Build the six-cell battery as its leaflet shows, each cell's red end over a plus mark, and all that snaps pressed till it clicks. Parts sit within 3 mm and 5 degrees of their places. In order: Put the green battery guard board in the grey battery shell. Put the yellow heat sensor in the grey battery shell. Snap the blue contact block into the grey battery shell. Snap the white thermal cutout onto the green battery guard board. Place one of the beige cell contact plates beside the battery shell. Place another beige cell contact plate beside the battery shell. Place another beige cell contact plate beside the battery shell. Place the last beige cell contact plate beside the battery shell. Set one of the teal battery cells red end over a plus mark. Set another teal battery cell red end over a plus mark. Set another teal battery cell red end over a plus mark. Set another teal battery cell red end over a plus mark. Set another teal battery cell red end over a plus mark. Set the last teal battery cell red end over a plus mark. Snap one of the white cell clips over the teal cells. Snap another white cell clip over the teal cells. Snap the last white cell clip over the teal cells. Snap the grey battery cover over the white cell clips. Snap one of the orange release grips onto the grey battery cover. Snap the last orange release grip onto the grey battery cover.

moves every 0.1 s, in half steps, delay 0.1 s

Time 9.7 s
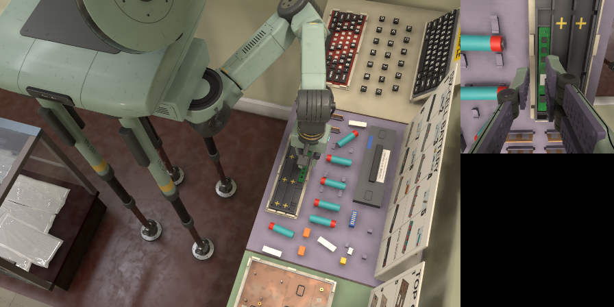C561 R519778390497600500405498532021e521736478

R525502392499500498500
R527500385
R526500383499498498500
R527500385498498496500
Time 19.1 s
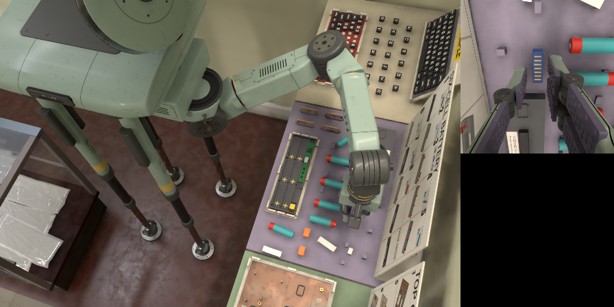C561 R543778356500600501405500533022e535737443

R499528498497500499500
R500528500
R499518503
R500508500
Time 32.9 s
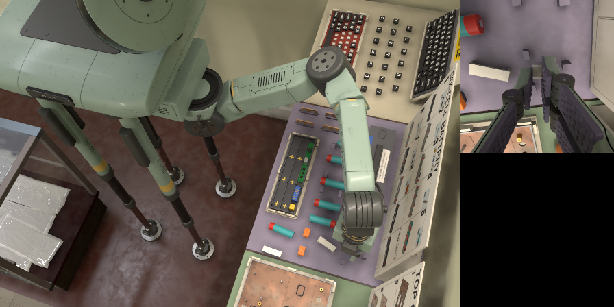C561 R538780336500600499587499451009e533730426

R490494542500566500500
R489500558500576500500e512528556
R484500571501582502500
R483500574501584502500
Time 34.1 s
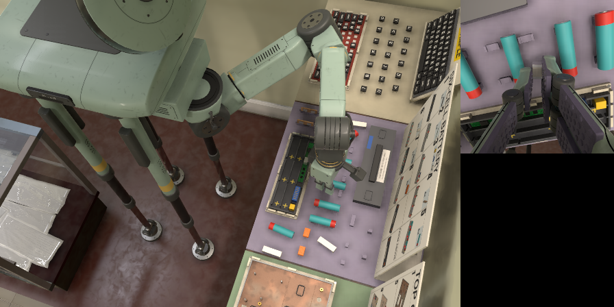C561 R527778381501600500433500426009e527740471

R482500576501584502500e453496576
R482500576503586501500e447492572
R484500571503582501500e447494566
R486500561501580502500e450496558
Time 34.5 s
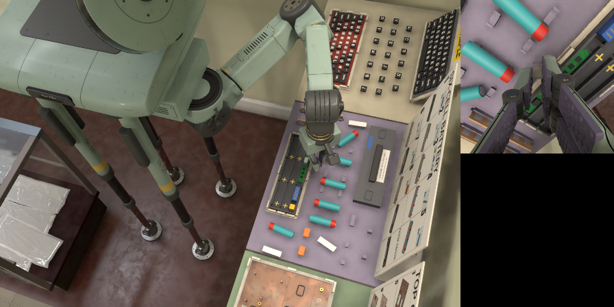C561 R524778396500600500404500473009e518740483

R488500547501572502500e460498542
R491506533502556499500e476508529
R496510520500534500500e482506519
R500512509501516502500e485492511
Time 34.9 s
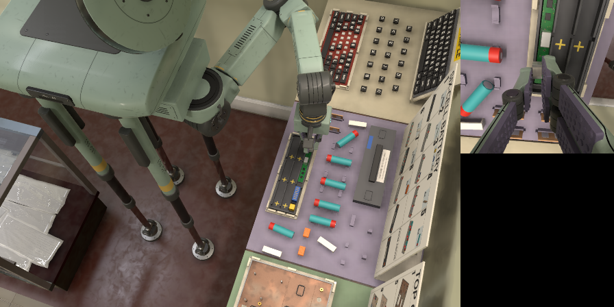C561 R521779406501600500403501526009e509741493

R499510503e487484506
R500506500e492490501
hold
hold
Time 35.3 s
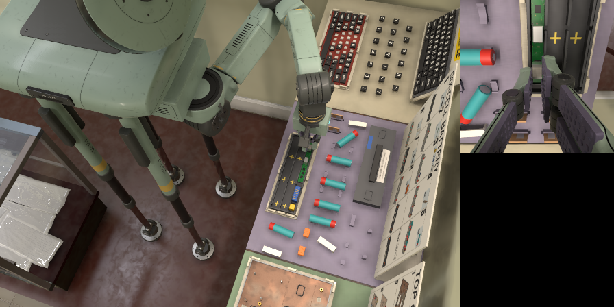C561 R521781408500600500405500533009e507739495

hold
hold
R500502500
R497504499
R497508499
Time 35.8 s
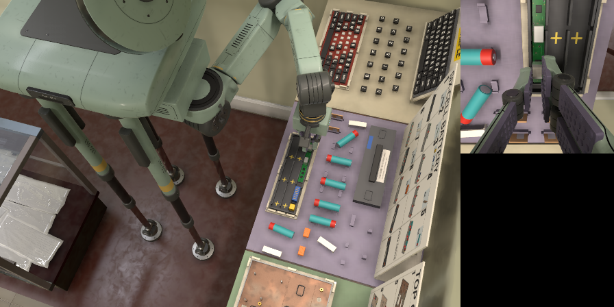C561 R521781408500600500405500532009e507739495

R500510500
R500510500
R500506500
R500502500
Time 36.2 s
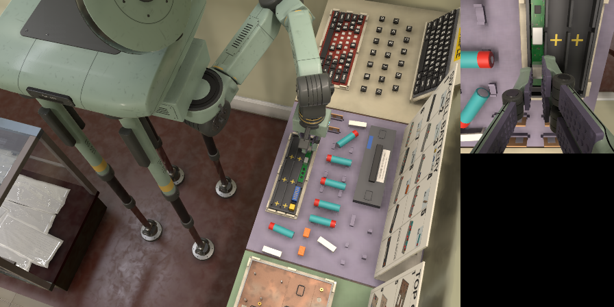C561 R521783408500600500405500532009e507739495

R500500500
hold
hold
R500500500500500500514
R500500500500500500506
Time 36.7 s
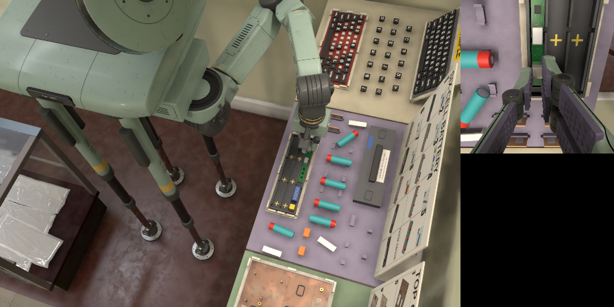C561 R521783408500600500405500532011e507739495

hold
hold
R500498500
R500486500
R501476502500496500500
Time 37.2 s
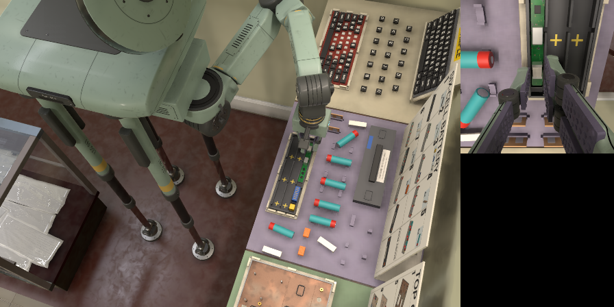C561 R521782408500600500405500532015e507739495

R500480504500486500500
R501492511500470500497
R498498521500446500500
R496500530500424500500
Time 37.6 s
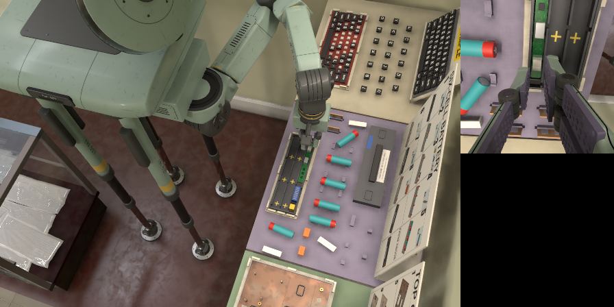C561 R521779409500600500401500515013e502735497

R496500539500416500500
R498500549500410500500e441494535
R495500553500408500500e443504535
R496500550500408500500e451512533
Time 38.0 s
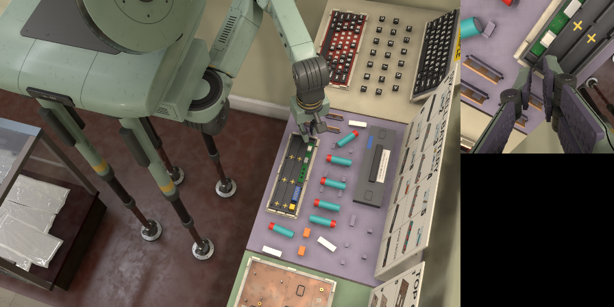C561 R520779419500600500412500452012e488732504

R498500543500412500500e451498522
R498500534500420500500e460496514
R498500521502440499500e483506510
R499500512502462499500e492506506
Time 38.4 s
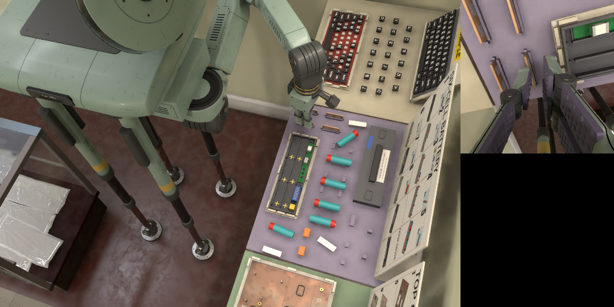C561 R519779427500600500457500410012e480733508

R501500506501484502500
R499500503501496502500
R500500500500500500500
hold
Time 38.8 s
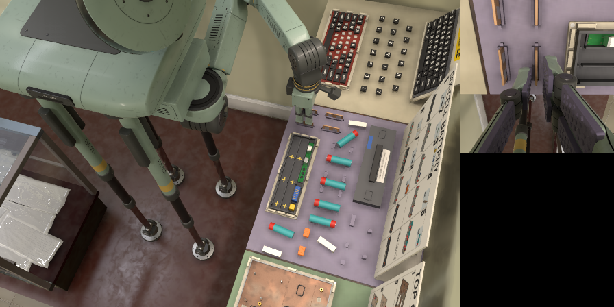C561 R519779428500600500468500405012e480733508

R500504500
R503518501
R503530501
R500528500
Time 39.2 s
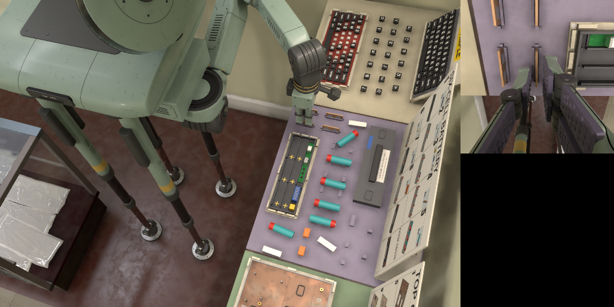C561 R519780428500600500468500405012e480734509

R500518500
R500508500
hold
hold
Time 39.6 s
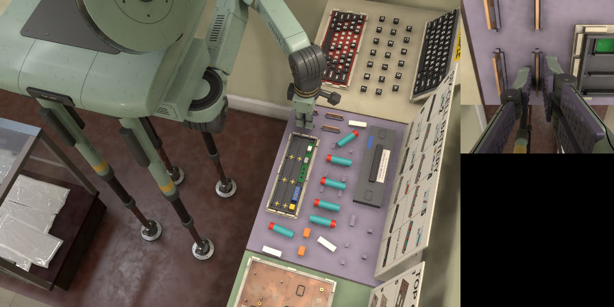C561 R519785428500600500467500405012e480735509

R500500500500500500488
hold
hold
hold
hold
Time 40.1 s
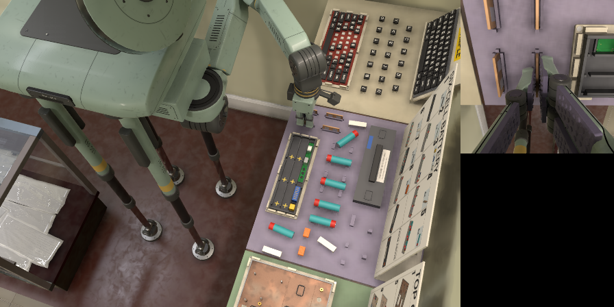C561 R519785428500600500467500405002e480735509

hold
R500496500
R500480500
R499466498
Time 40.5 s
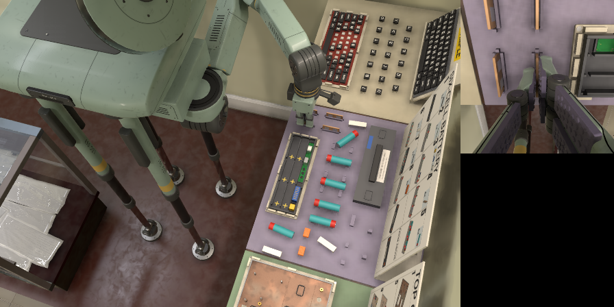C561 R519784428500600500467500405002e480734509

R497462488
R493468475
R487482453e548492476
R484496441e562500472
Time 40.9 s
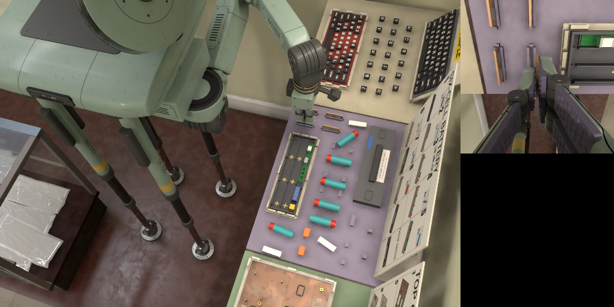C561 R518777424500600500468500405002e485731505

R487508453e543492474
R491512471e521492484
R495512485
R498512496
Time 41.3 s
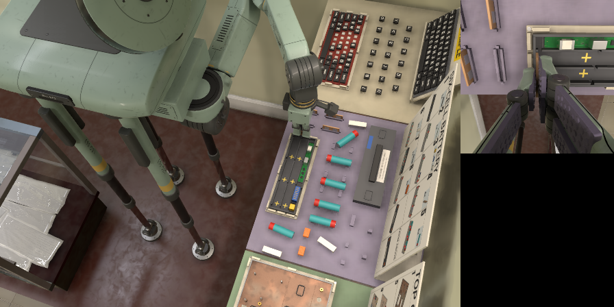C561 R516778416500600500467500405002e491729501

hold
R500502500
hold
hold
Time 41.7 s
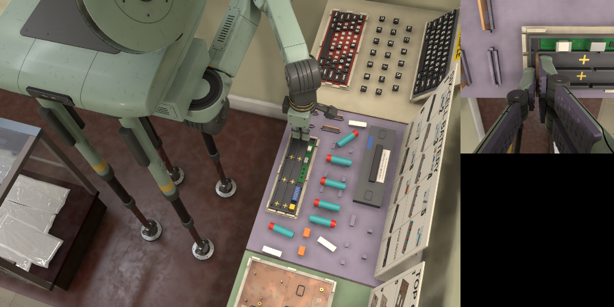C561 R515779415500600500467500405002e491730501

hold
R501500502499498498500
R499502503497498499500
R499506503497500499500
R500510500
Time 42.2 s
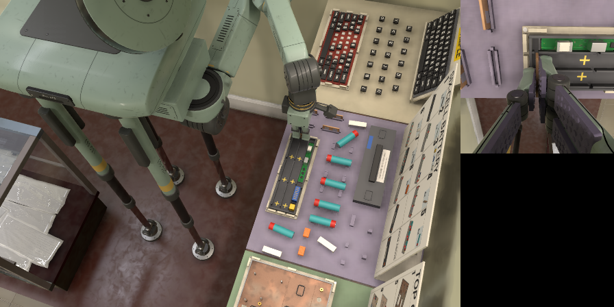C561 R515780415501600499468499405002e490731502

R500510500
R500510500
R500510500
hold
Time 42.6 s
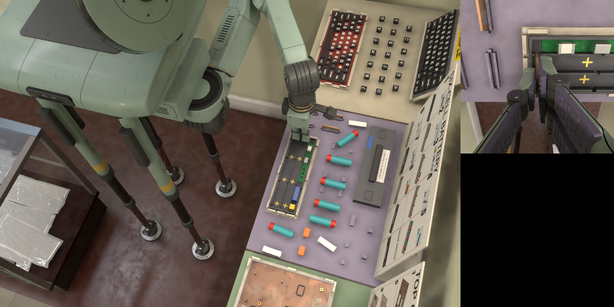C561 R515782415501600499468499405002e491732503

hold
R500500500500500500514
R500500500500500500503
hold
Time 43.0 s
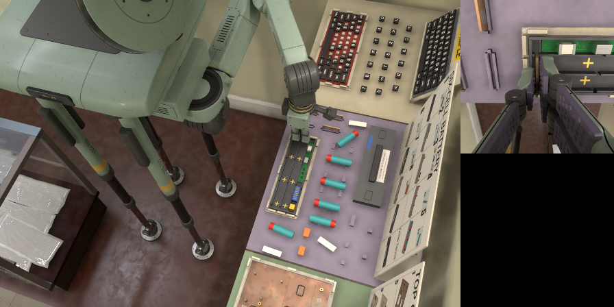C561 R515782415501600499468499405011e491732503

hold
hold
R500488500
R503474501
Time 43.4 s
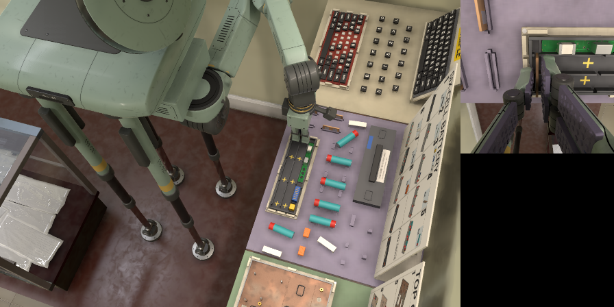C561 R515781415501600499468499405008e491731503

R516476506
R534488511500500500504
R566498520501500502500
R588502528503502501500
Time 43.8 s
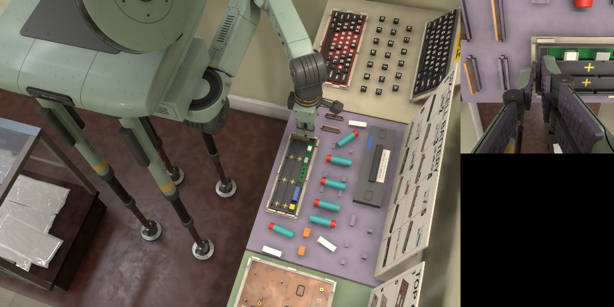C561 R523778418500600499468499405012e492732502

R578504526
R552504518502500499500
R528502509
hold
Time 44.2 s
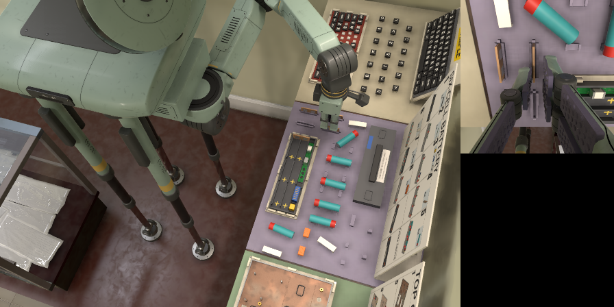C561 R536779422499600500467500405012e495734501

hold
hold
R501516502
R501532502
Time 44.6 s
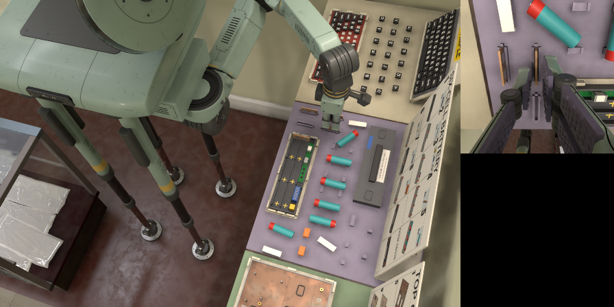C561 R536780422500600500467500405012e495734502

R501532502
R500520500
hold
R500502500
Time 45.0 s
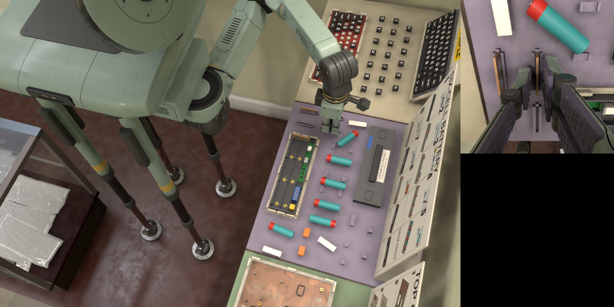C561 R536785423500600500468500405012e495736502

hold
hold
R500500500500500500488
hold
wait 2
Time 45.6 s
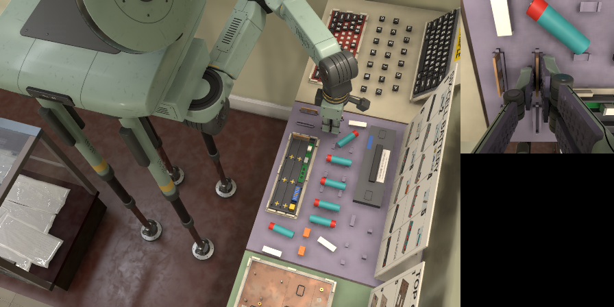C561 R536785423500600500468500405002e495736502

hold
hold
R500490500
R500472500
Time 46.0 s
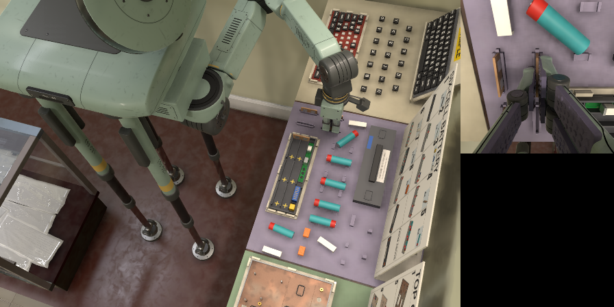C561 R536785423500600500468500405002e495736502

R493460494
R479458483
R458468462
R432486438e516472473
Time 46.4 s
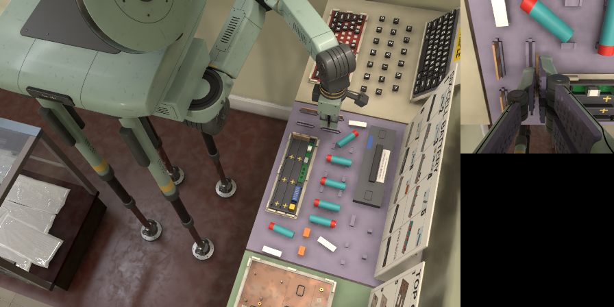C561 R531776418500600500468500405002e495731500

R415498424e542492466
R412500422e562508457
R423504432e562510452
R446508454e541504464
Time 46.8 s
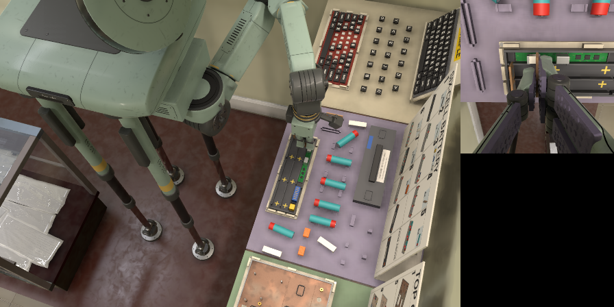C561 R514776402501600501467501405002e506729491

R471510474
R489510490
R498508496
hold
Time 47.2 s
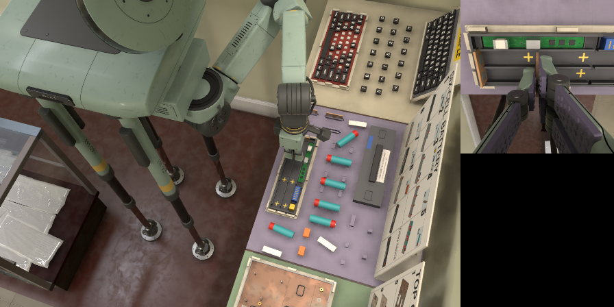C561 R510778399500600500468500405002e508729488

R500500500
hold
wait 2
R498500501499500498500
R498502501
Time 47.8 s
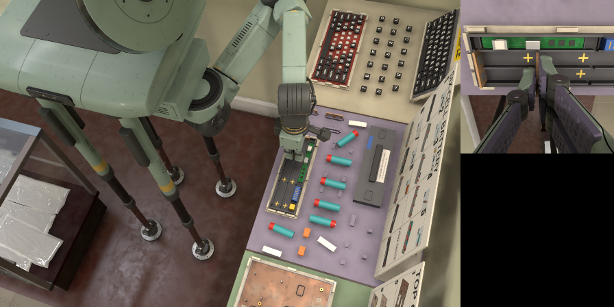C561 R510778399500600500468500405002e508729488

R498508501
R500512500
R500512500
R500510500
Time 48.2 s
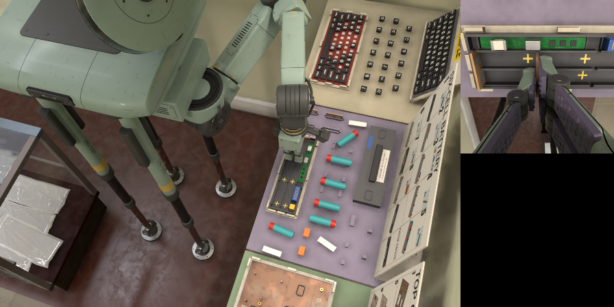C561 R510780399501600500468500405002e508730489

R500510500
R500510500
R500512500
hold
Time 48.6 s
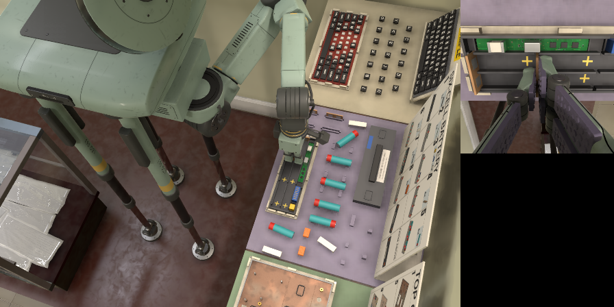C561 R510782399501600500468500405002e508731489

hold
hold
R500500500500500500514
R500500500500500500503
R500498500
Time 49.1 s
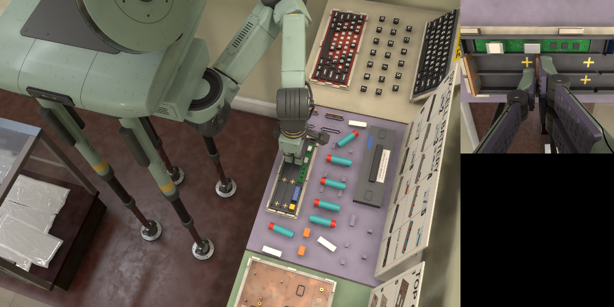C561 R510782399501600500467500405006e508731489

R500486500
R501474502
R504478514
R511488528500500500504
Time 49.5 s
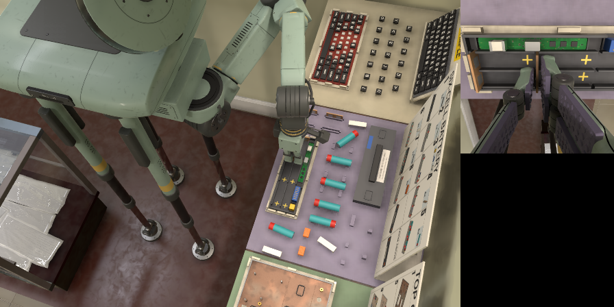C561 R510779399501600500467500405008e507730490

R520496553
R527500578
R532500595e438548568
R537500604503500501500e413524566
